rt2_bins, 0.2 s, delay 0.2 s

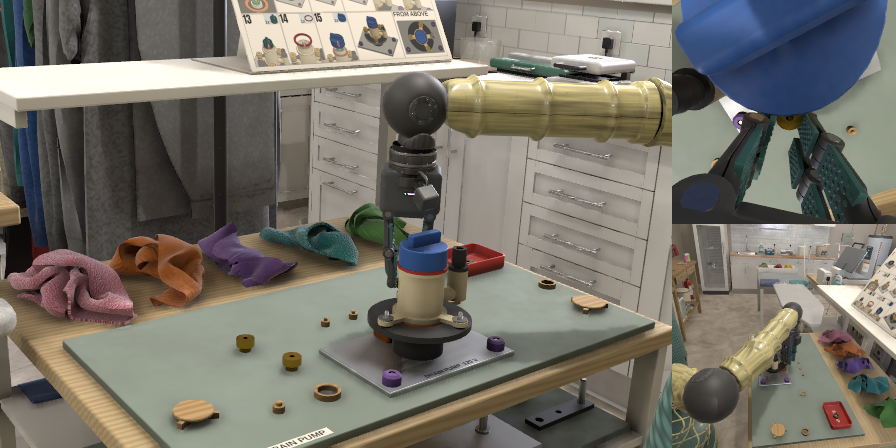R 672 -271 105, 0 0 -100, 79 61 0, 23. Camera -42 660 533, 64 -71 -30, -73 -68 3

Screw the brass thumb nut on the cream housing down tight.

0 127 128 128 127 126 112 222
